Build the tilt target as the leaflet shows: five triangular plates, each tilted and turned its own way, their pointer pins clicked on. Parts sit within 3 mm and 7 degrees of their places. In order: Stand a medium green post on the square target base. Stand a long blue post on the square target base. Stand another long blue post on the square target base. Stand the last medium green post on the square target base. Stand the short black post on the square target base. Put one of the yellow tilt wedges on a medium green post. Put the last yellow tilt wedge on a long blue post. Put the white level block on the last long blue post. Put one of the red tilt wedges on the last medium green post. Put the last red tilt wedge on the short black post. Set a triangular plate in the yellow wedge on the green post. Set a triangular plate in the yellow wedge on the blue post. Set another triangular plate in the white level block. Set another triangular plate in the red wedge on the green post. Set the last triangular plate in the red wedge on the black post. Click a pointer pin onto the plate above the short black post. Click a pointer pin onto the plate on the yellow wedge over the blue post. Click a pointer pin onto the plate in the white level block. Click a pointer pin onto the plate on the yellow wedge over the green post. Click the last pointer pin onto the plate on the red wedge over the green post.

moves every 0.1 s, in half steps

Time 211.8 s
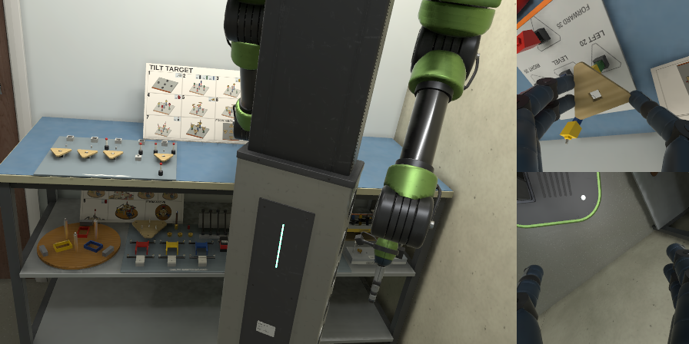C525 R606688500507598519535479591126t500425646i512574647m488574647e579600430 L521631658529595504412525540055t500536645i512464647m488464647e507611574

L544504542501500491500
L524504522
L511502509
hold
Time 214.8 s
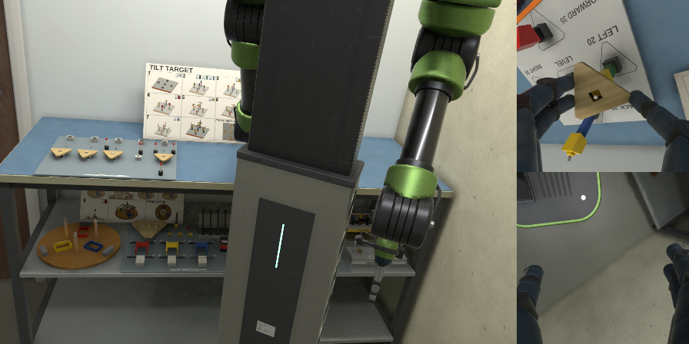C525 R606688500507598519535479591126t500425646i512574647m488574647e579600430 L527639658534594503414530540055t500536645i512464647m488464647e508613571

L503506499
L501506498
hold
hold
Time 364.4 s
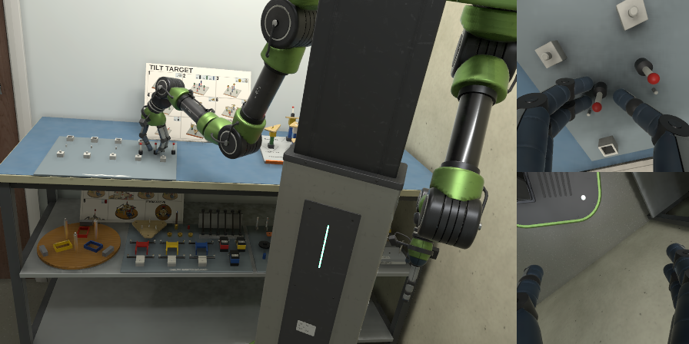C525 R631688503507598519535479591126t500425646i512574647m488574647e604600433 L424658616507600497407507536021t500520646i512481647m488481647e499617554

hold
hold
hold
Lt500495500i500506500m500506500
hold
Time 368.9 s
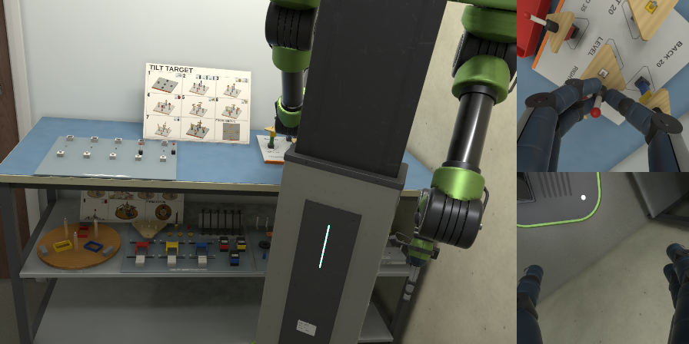C525 R631689503507598519535480591126t500425646i512574647m488574647e604600433 L554624664507599490440512579003t500511644i512490646m488491646e539607582

hold
L503500499
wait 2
L499498497
hold
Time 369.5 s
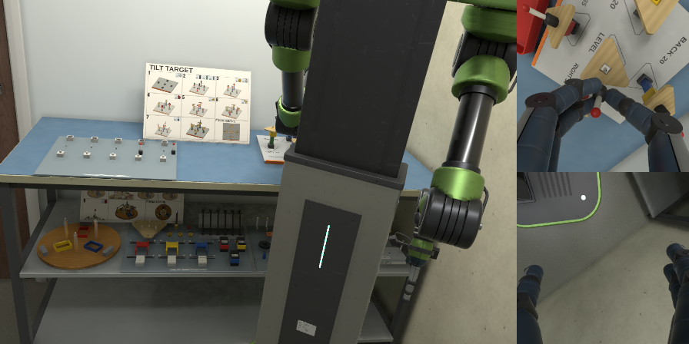C525 R631689503507598519535479591126t500425646i512574647m488574647e604600433 L556625664508599490440512579003t500511644i512490646m488491646e540607582

L496498495
hold
hold
hold
hold
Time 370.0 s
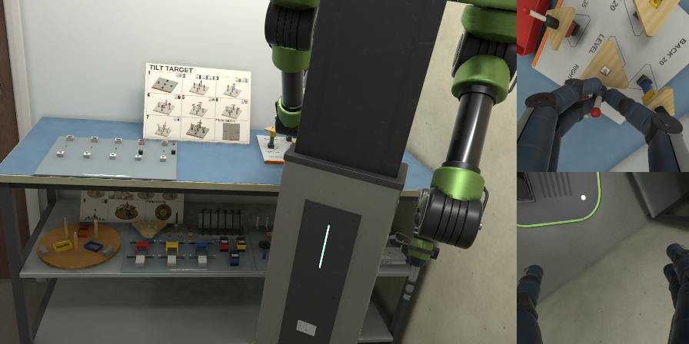C525 R631688503507598519535479591126t500425646i512574647m488574647e604600433 L556625664508599490440512579003t500511644i512490646m488491646e539607582

L491504492502502501500
L483510486502502504500
L480514483502502504500
L485516486502502504500
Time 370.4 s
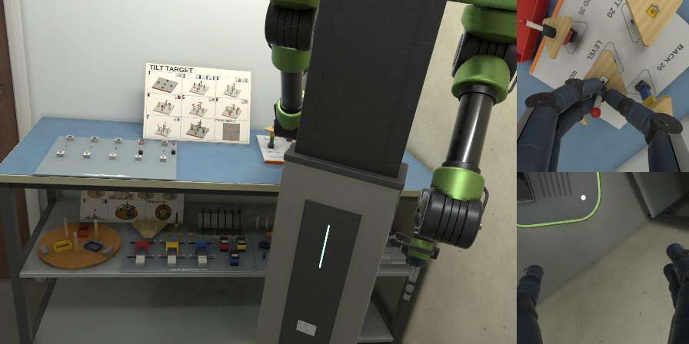C525 R631688503507598519535479591126t500425646i512574647m488574647e604600433 L553627662506599491441511580003t500511644i512490646m488491646e538609580

L491512492
L497508498
hold
hold
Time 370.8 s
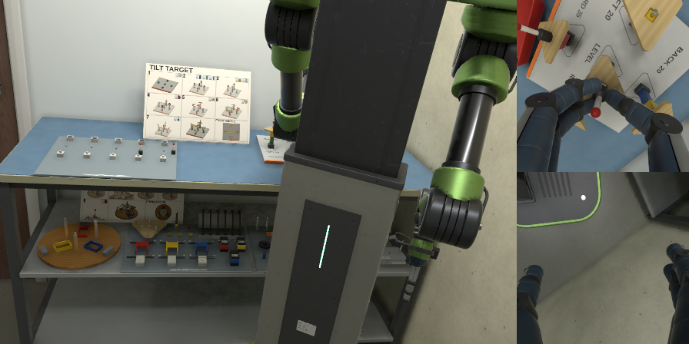C525 R631689503507598519535480591126t500425646i512574647m488574647e604600433 L552629662505600492441510580003t500511644i512490646m488491646e538610578

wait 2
L499500497
L499506497
L499510497
L499508497
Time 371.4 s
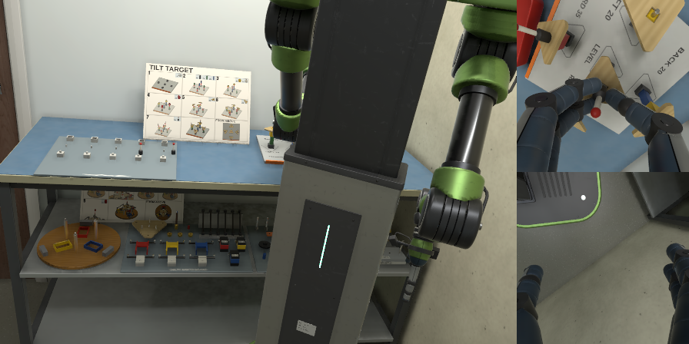C525 R631688503507598519535479591126t500425646i512574647m488574647e604600433 L552630662505600492441510580003t500511644i512490646m488491646e538610578

L499506497
L499506497
hold
L499500497
L499498497
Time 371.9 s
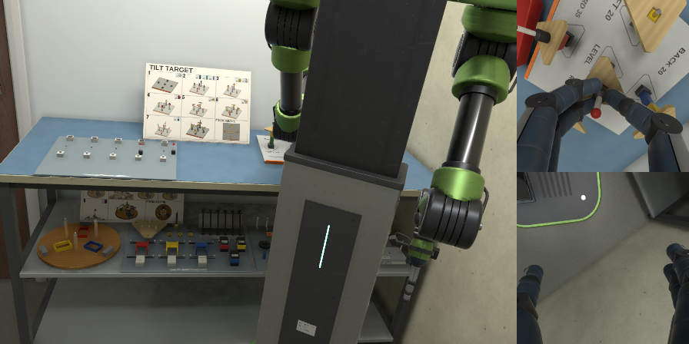C525 R631689503507598519535479591126t500425646i512574647m488574647e604600433 L552630661505600492441510580003t500511644i512490646m488491646e538610577

hold
L500498500
hold
hold
hold
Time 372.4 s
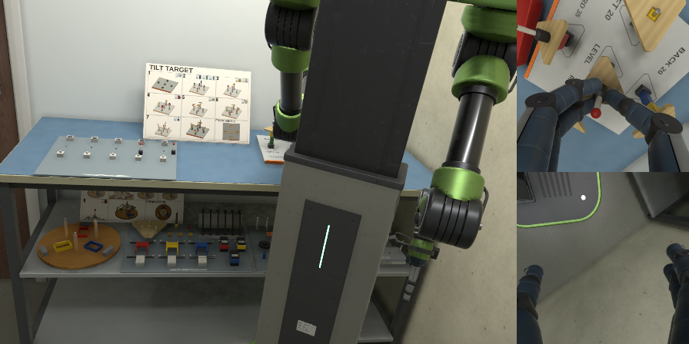C525 R631688503507598519535479591126t500425646i512574647m488574647e604600433 L552630662505600492441510580003t500511644i512490646m488491646e538610578

L499500497
L499502497501500503500
L499506497501498503500
L499508497501494503500
L499512497501490503500
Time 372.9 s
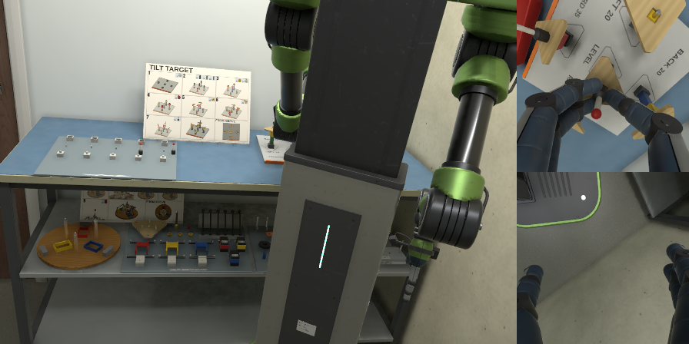C525 R631688503507598519535479591126t500425646i512574647m488574647e604600433 L552630662504600492440509580003t500511644i512491646m488491646e538610578

L500516496499484502500
L499518497500480500500
L499520497500478500500
L499522497500476500500
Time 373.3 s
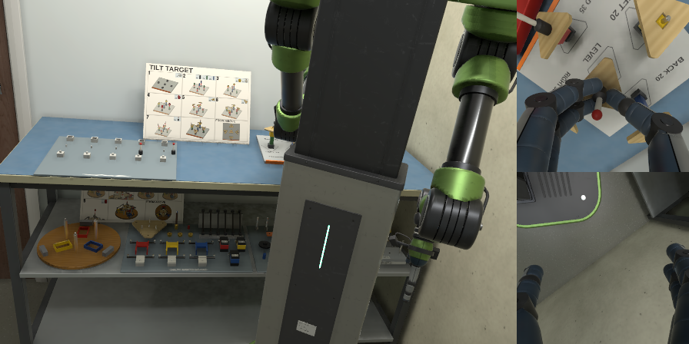C525 R631689503507598519535479591126t500425646i512574647m488574647e604600433 L553632661504600493431508572002t500511644i512491645m488492645e538610578

L499522497497476501500
L500522496497480501500
Lt500488495m500510496
L500518496498498499500t500488495
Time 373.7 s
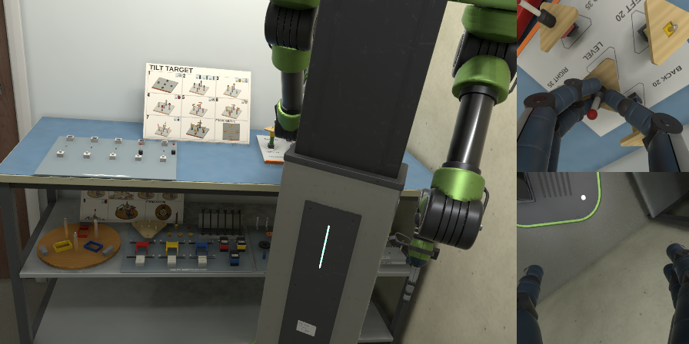C525 R631689503507598519535479591126t500425646i512574647m488574647e604600433 L553632662505600494424507564002t500509643i512490645m488491646e539609579

L499514497498504499500
L498508496497506501500
L498504496497506501500
L499498497
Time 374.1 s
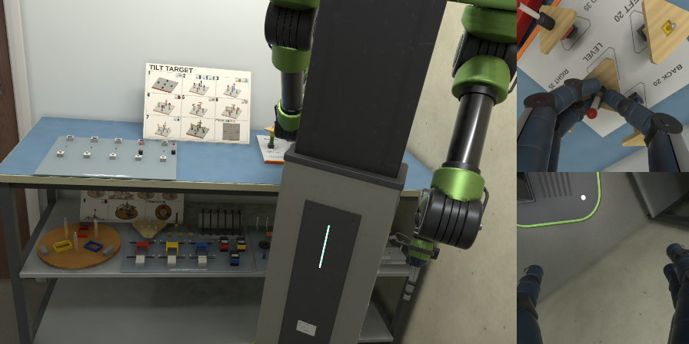C525 R631689503507598519535479591126t500425646i512574647m488574647e604600433 L552632661504600494426508566002t500509643i512490646m488491646e539610578

hold
L499498497
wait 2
L499498497502500501500t500492496i500508497m500507497
L499496497504500505500t500498499i500502499m500502499
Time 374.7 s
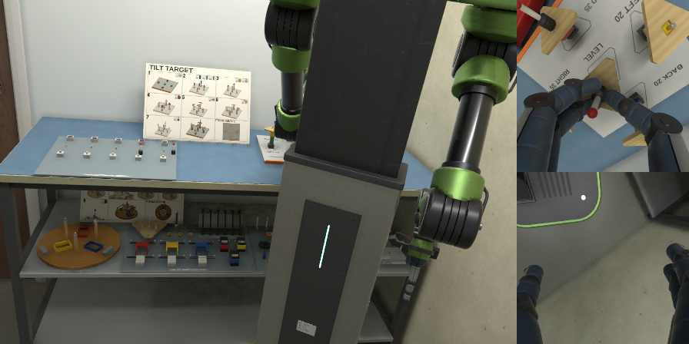C525 R631688503507598519535479591126t500425646i512574647m488574647e604600433 L553632661504600493426508567002t500510644i512489646m488491646e539610578

L499494497507500507500t500501500i500499500m500499500
L501490498509500508500t500502500i500497500m500497500
L500488496507500507500t500503500i500497500m500496500
L502488497506500506500t500503500i500497500
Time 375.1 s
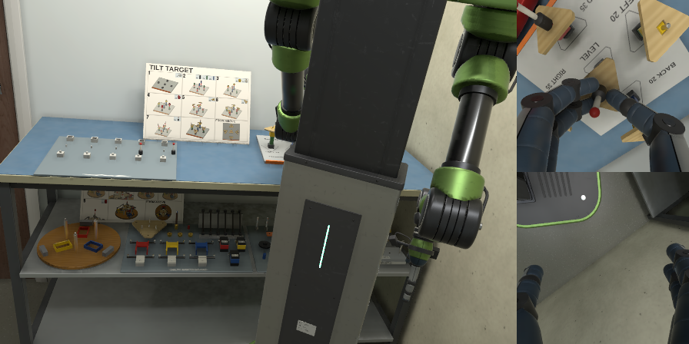C525 R631688503507598519535479591126t500425646i512574647m488574647e604600433 L552631661500600497426502567007t500512644i512487646m488489646e540610577

L499488497m500497500
L500490500m500497500
Lt500502500i500498500m500497500
L499496497t500503501
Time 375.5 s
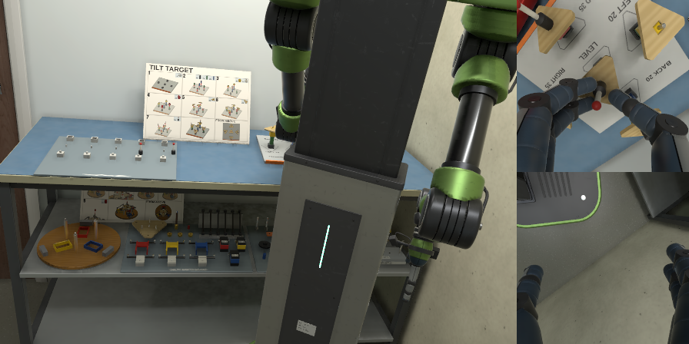C525 R631688503507598519535479591126t500425646i512574647m488574647e604600433 L553629661498600499426500567013t500515644i512485646m488485646e540610577

hold
Lt500502501
Li500499501m500499501
Lt500506501i500495501m500494501
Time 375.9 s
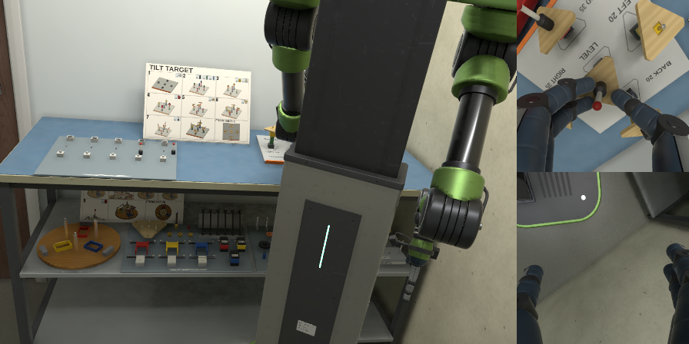C525 R631688503507598519535479591126t500425646i512574647m488574647e604600433 L553629661498600499426500567017t500517645i512483646m488484646e540610577

hold
Li500496500
Lt500502500
L498498499
L496496500498500496500
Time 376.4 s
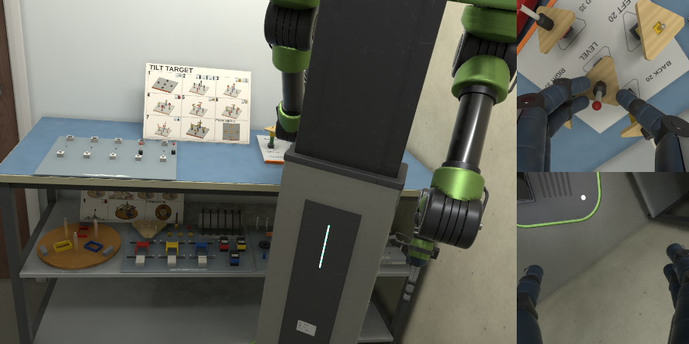C525 R631688503507598519535479591126t500425646i512574647m488574647e604600433 L553629661498600499426500567027t500523646i512479647m488478647e540610577

L492494502495500492500
L489492502495500490500
L488492504495500490500
L488494507
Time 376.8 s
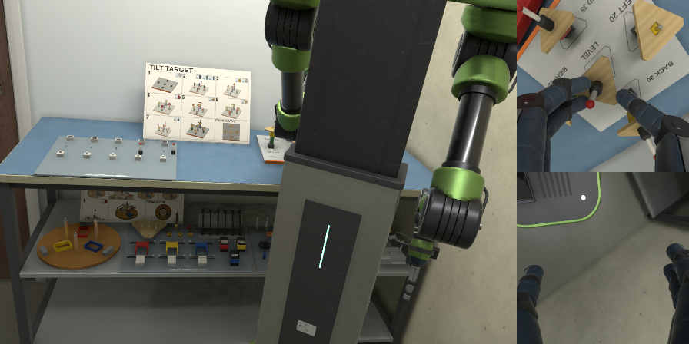C525 R631688503507598519535479591126t500425646i512574647m488574647e604600433 L551628662503600496426505567027t500523646i512479647m488478647e539609579

L488496507
L490498508
L491498506
L492498505
